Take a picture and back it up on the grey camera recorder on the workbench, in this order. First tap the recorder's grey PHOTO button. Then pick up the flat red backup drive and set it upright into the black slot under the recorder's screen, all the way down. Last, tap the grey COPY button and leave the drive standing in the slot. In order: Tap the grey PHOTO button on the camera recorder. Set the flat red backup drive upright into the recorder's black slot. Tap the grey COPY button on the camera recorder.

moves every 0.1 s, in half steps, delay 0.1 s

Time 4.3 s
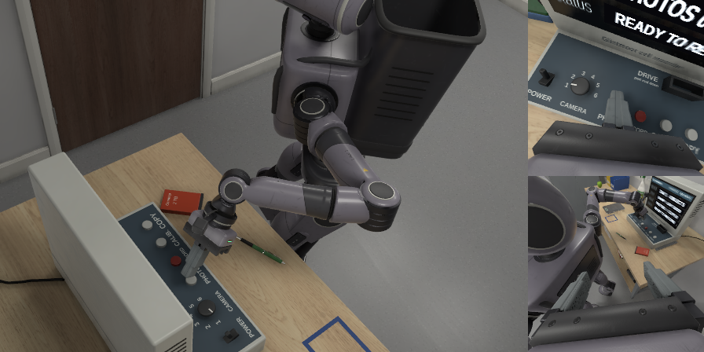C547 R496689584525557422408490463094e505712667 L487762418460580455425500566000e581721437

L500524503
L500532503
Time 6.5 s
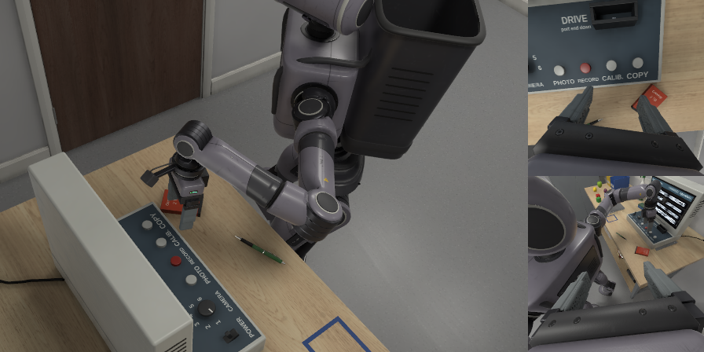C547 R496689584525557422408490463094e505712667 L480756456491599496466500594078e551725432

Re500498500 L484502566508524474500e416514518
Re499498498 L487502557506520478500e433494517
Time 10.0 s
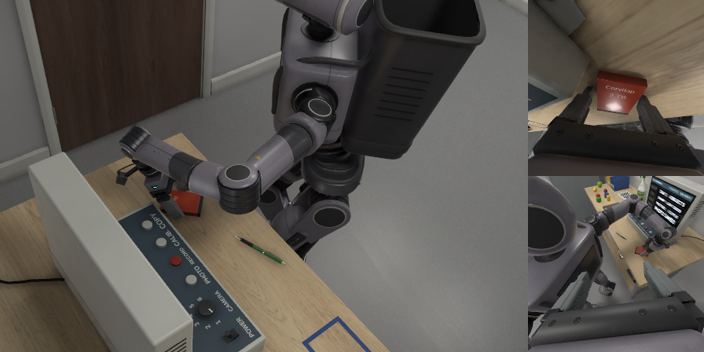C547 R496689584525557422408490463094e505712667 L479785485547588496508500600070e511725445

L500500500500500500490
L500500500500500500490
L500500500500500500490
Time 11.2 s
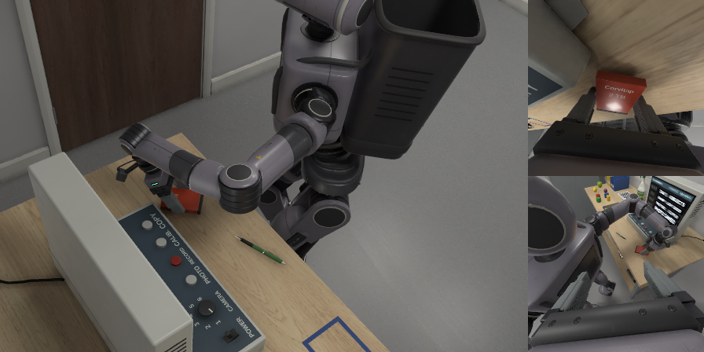C547 R496689584525557422408490463094e505712667 L480781485547588496508500600065e512724445

L502442503
L501454502
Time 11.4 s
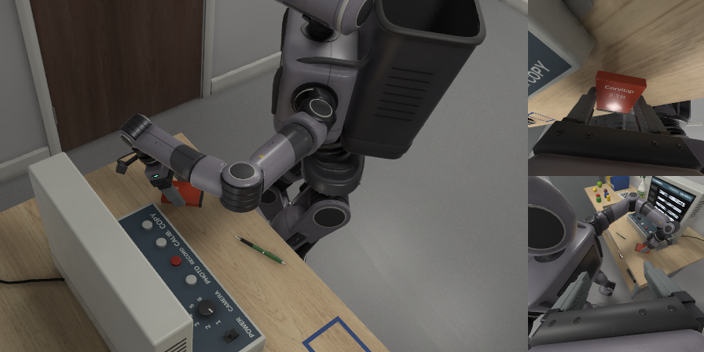C547 R496689584525557422408490463094e505712667 L480775485547588496508500600065e512722445

L501474502
hold
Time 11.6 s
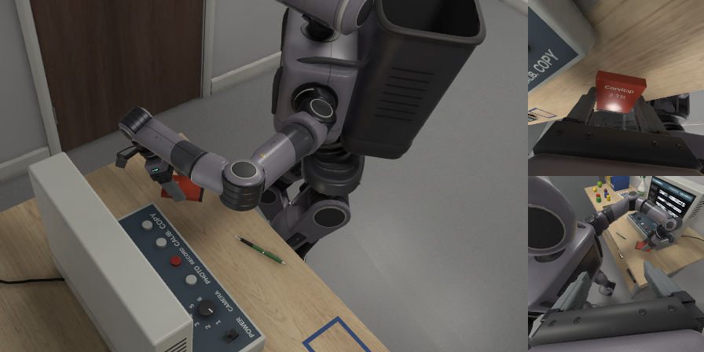C547 R496689584525557422408490463094e505712667 L480771485547588496508500600065e512721445

hold
hold
L494490492501494512500
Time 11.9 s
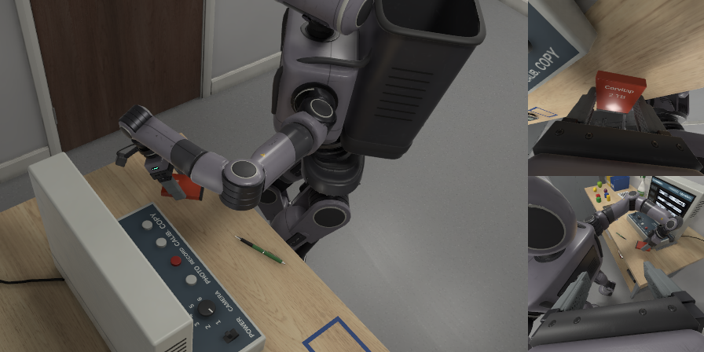C547 R496689584525557422408490463094e505712667 L480770485547588496508500600065e512721445

L486478481501488524500
L481466467501482539500
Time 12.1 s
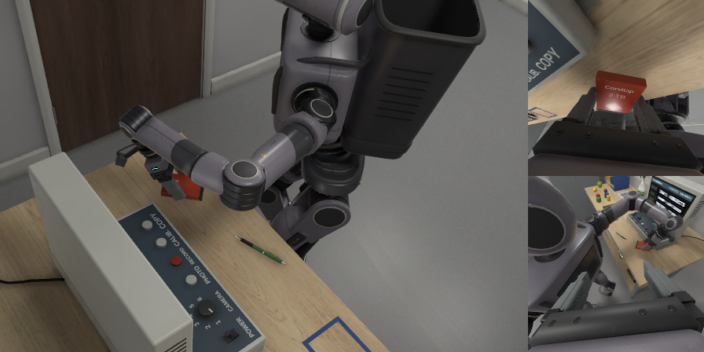C547 R496689584525557422408490463094e505712667 L480770485544590497507500600065e514721444

L475458459499478548500
L470448450496472558500
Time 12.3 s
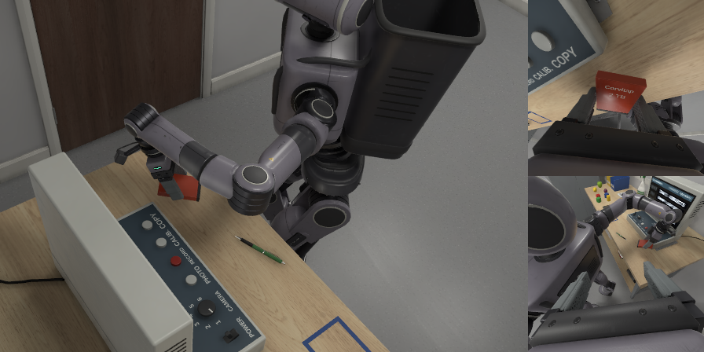C547 R496689584525557422408490463094e505712667 L478766482532595500501500600065e519721441

L466442443490468564500
L465444439487468567500
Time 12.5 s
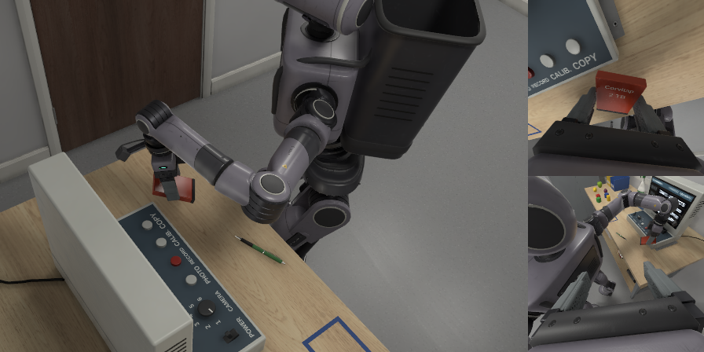C547 R496689584525557422408490463094e505712667 L474761476511599501490500600065e527722437

L465450436482468566500
L466458433478468564500
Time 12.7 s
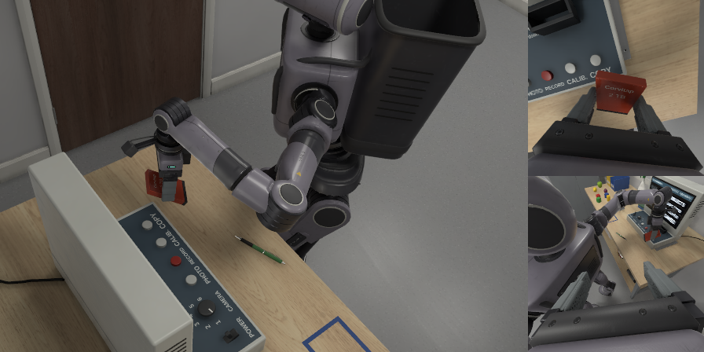C547 R496689584525557422408490463094e505712667 L470755470486599497478500598065e535724434

L467466432473468565500
L469476431469468563500
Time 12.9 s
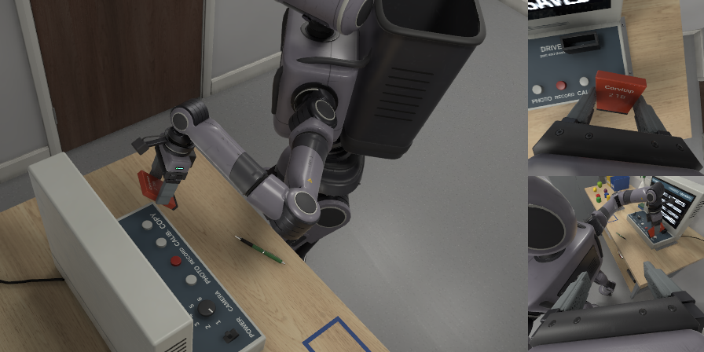C547 R496689584525557422408490463094e505712667 L467750463463592486466501594065e541727433

L472482431468468558500
L473486433470474550500
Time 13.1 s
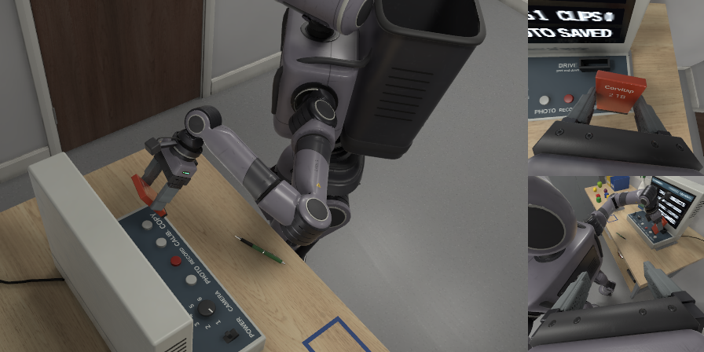C547 R496689584525557422408490463094e505712667 L463747456445579472455501589065e547730432

L471490434473478540500e521516502
L469498438477484527500e508512501
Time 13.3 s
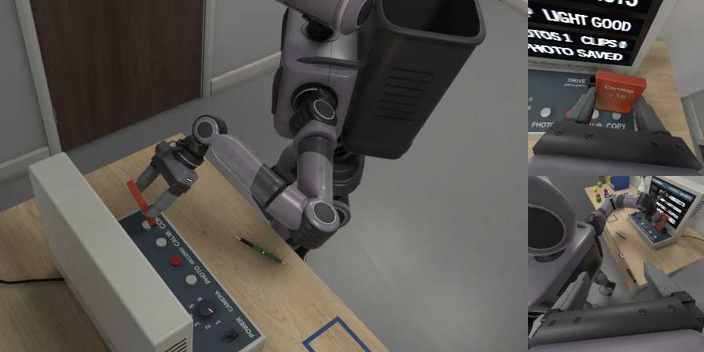C547 R496689584525557422408490463094e505712667 L460746449435564458446500584065e551732432

L467506445485490516500
L471514454492494509500
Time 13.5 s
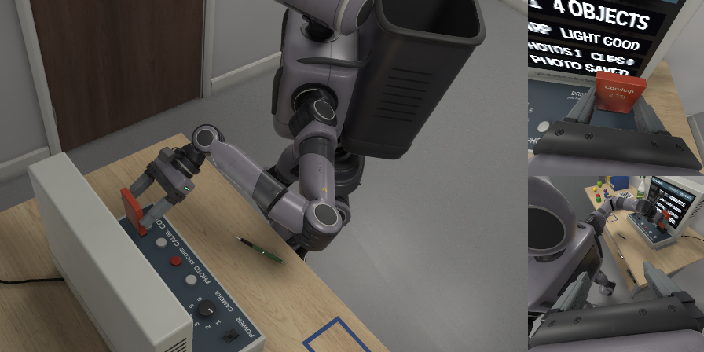C547 R496689584525557422408490463094e505712667 L457745442432553449440500580065e552734432

L477518465
L483514478
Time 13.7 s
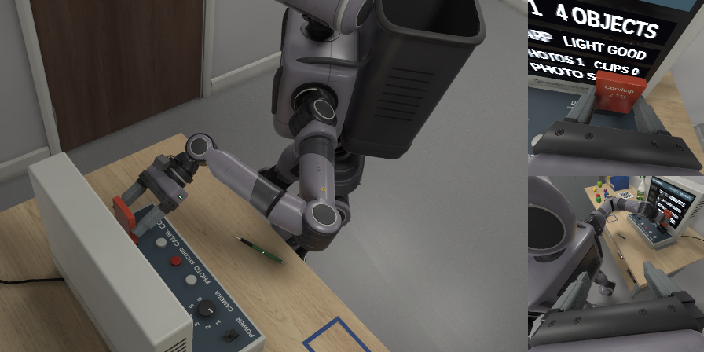C547 R496689584525557422408490463094e505712667 L453747437431548446438500579065e552734432

L489512488
L496508495
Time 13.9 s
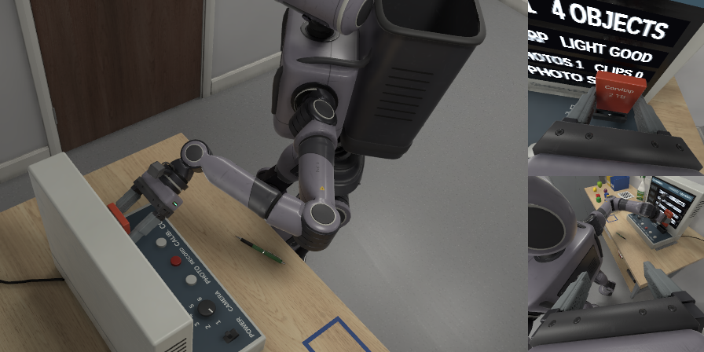C547 R496689584525557422408490463094e505712667 L451748435431548446438500579065e552733432

L499504498
hold
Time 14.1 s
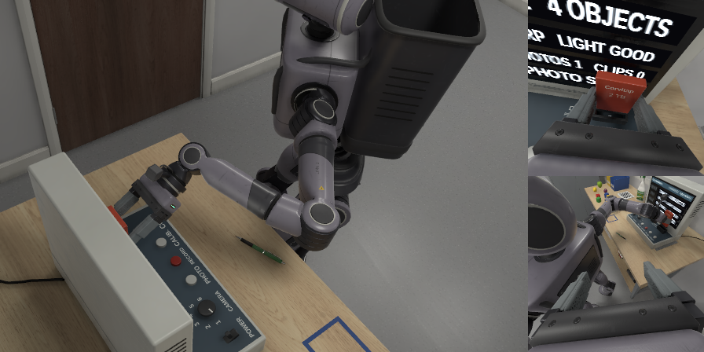C547 R496689584525557422408490463094e505712667 L450749434431548446438500579065e552733432

hold
hold
L500504500
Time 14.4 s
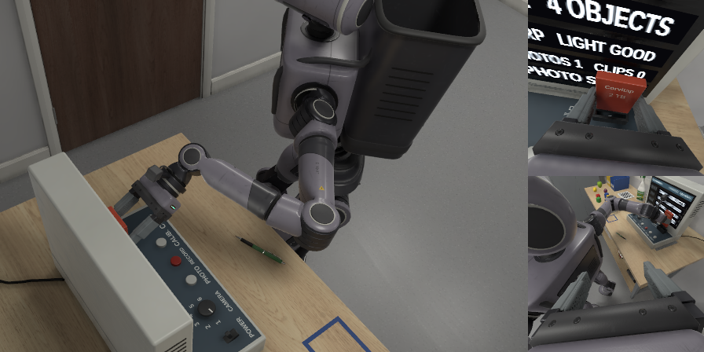C547 R496689584525557422408490463094e505712667 L450749434431548446438500579065e552733432

L502508499500500503500
L502514499
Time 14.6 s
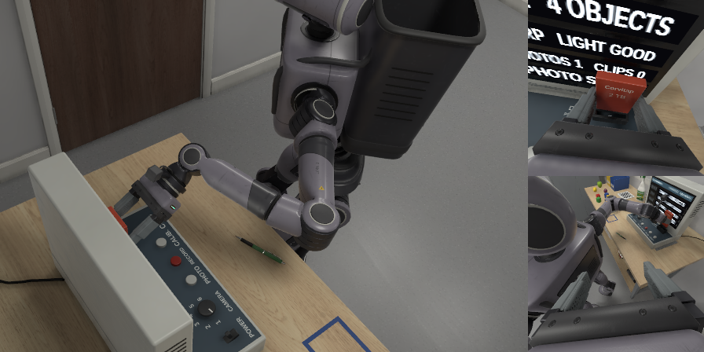C547 R496689584525557422408490463094e505712667 L450750434431548446438500579065e552733432

L502518499
L502518499
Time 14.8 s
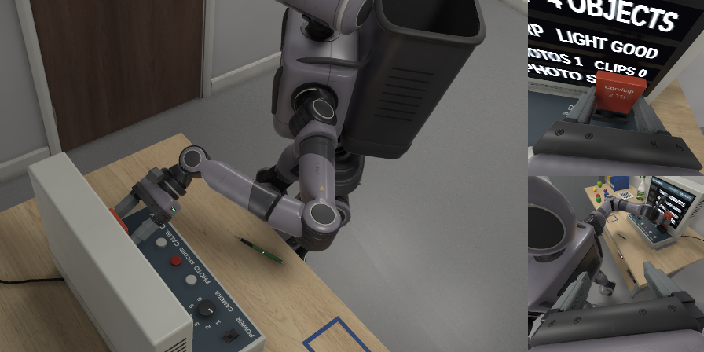C547 R496689584525557422408490463094e505712667 L450751434431547446438500579065e553734432

L503520500
L501524502
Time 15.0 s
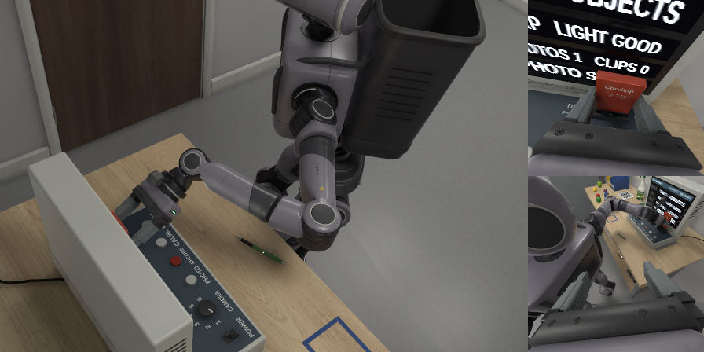C547 R496689584525557422408490463094e505712667 L450753434431547446438499579065e553734432

L500526500
L500526500
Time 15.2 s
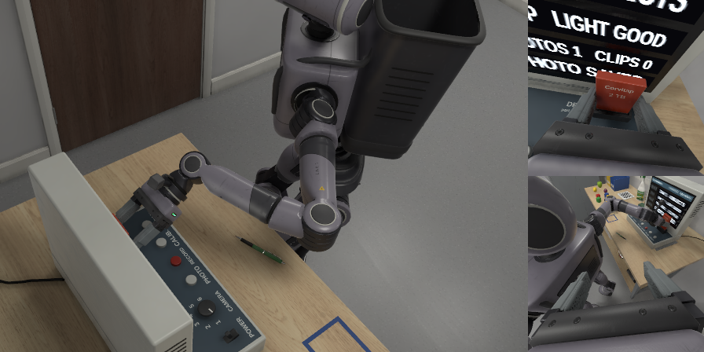C547 R496689584525557422408490463094e505712667 L451756434431547446438499579065e553734432

L500524500
L500518500
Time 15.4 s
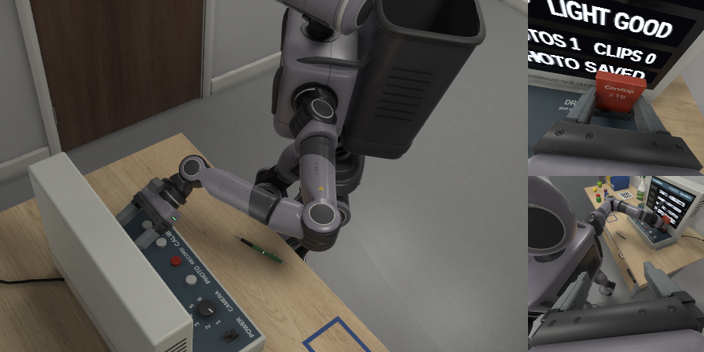C547 R496689584525557422408490463094e505712667 L451759434431547446438499579065e553734432

L500512500
hold
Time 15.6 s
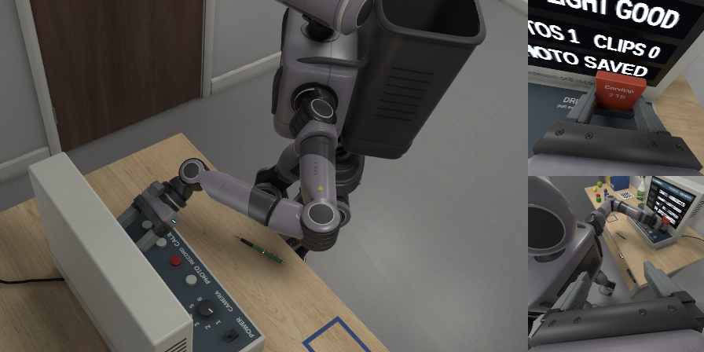C547 R496689584525557422408490463094e505712667 L450761434431547446438499579065e553733432

hold
hold
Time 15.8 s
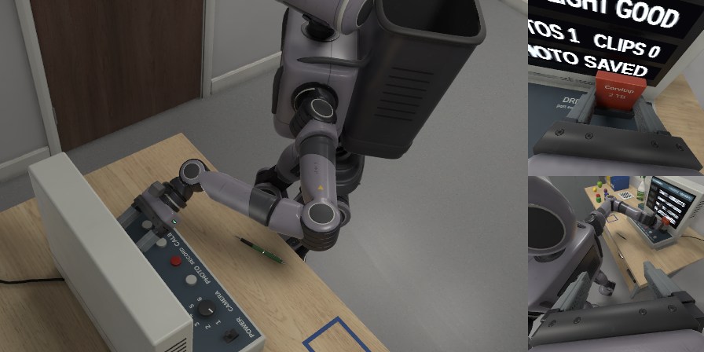C547 R497689584525557422408490463094e505712667 L450761434430547446438499579065e553733432

L500506500500500497515
hold
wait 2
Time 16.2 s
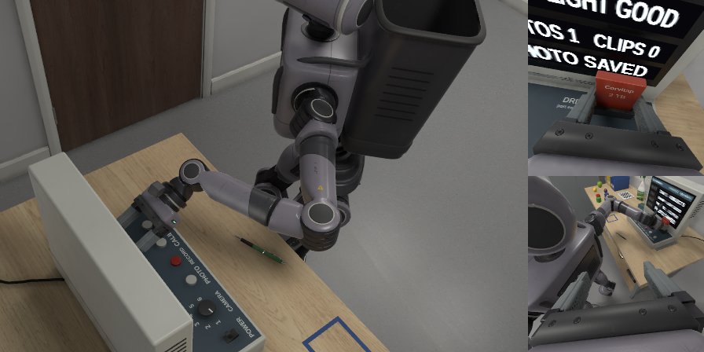C547 R497689584525557422408490463094e505712667 L450761434430547446438499579065e553733432

hold
hold
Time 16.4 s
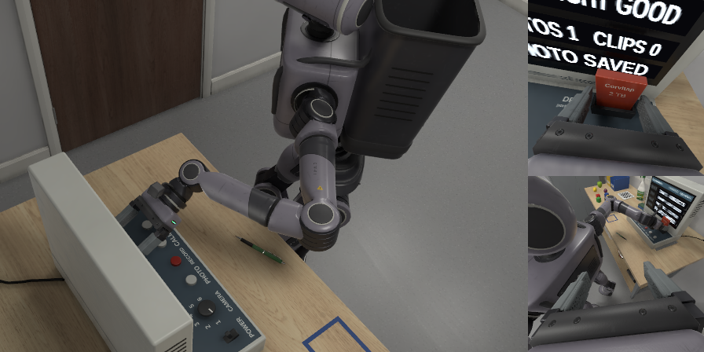C547 R496689584525557422408490463094e505712667 L450762434431547446438499579080e553733432

hold
hold
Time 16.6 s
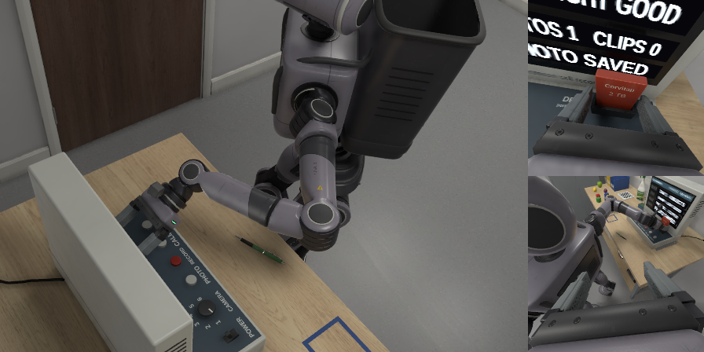C547 R496689584525557422408490463094e505712667 L450761434431548446438500579080e553733432

hold
L503500500
L512494509
L521486519
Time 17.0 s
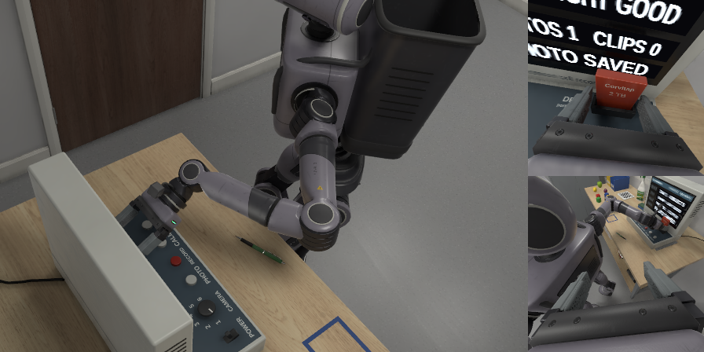C547 R496689584525557422408490463094e505712667 L451762434431548446438500579080e553733432

L529482533503500498500
L533484545508500491460
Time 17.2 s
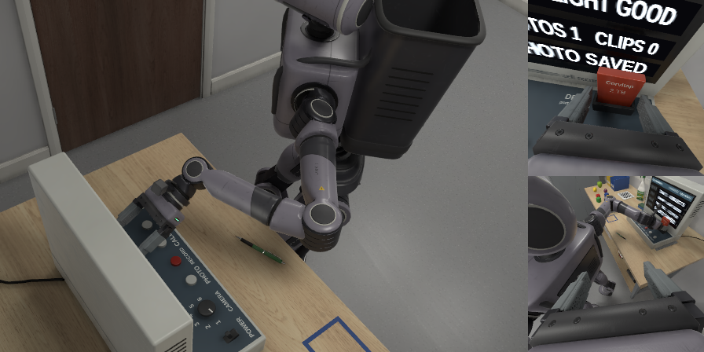C547 R496689584525557422408490463094e505712667 L453760436431548446438500579080e555734432

L527494557514500482460
L518506564519500476460
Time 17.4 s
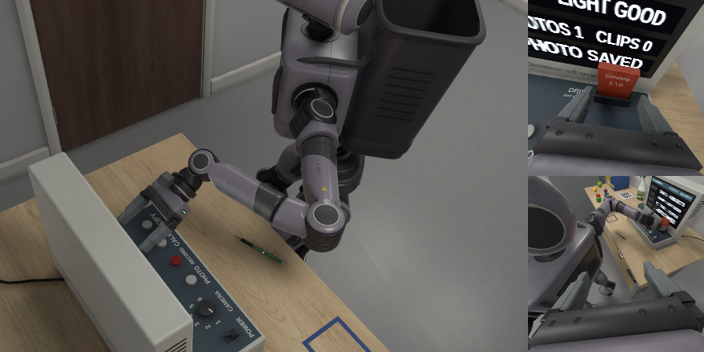C547 R496689584525557422408490463094e505712667 L457758440432551447438499579080e556734432

L507518560523500473500
L500524550521498475500
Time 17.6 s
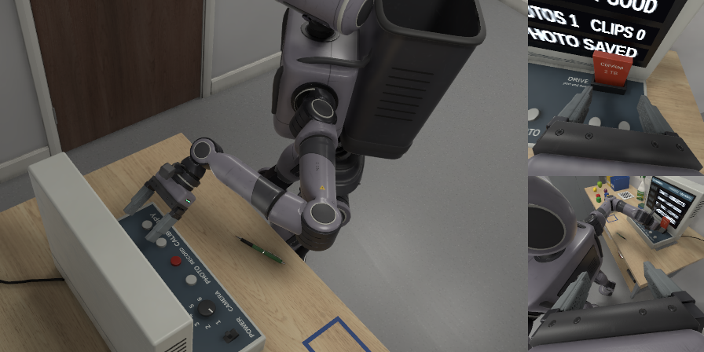C547 R496689584525557422408490463094e505712667 L459759447437560451438500579080e552733432

L497530532514500482460
L498534517508500491460
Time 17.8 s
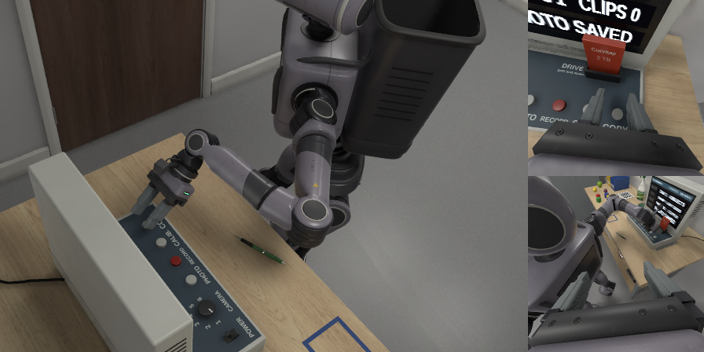C547 R496689584525557422408490463094e505712667 L459761452443569455438500578040e547731432

L501536504
L500530500
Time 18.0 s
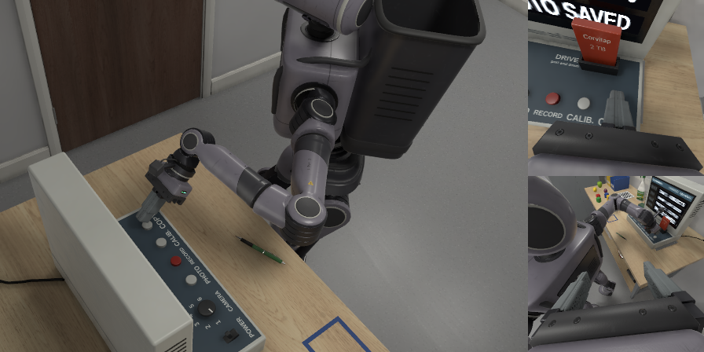C547 R496689584525557422408490463094e505712667 L459765454446573458438500579000e545730432

L500524500
L500516500
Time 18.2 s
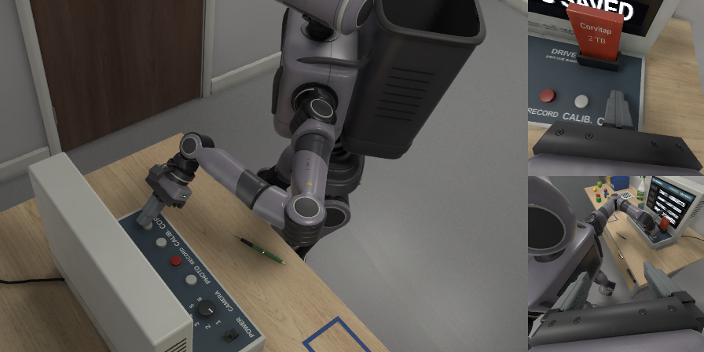C547 R496689584525557422408490463094e505712667 L459768454446573458438499578000e545730432

hold
hold
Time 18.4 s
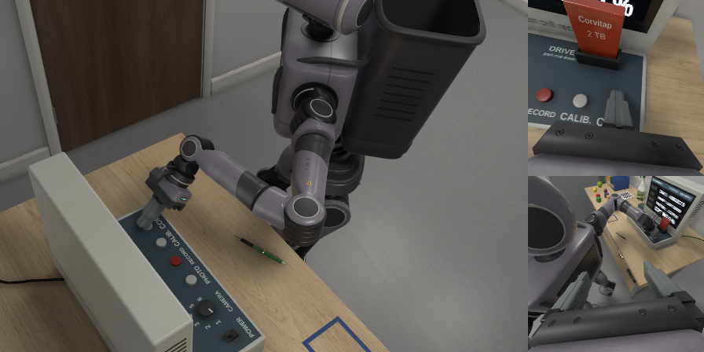C547 R497689584525557422408490463094e505712667 L459770454446573458438499578000e545730432

hold
L501488502
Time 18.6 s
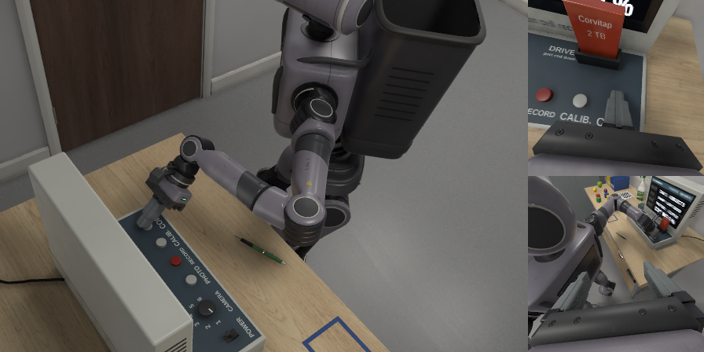C547 R497689584525557422408490463094e505712667 L459770454446573458438499578000e545730432

L502470506
L503446520
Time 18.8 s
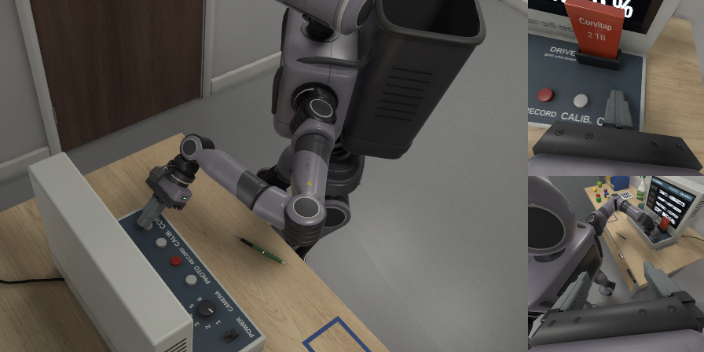C547 R496689584525557422408490463094e505712667 L459768455446573458438499578000e545730432

L500430537500500500540
L498426558500500500540
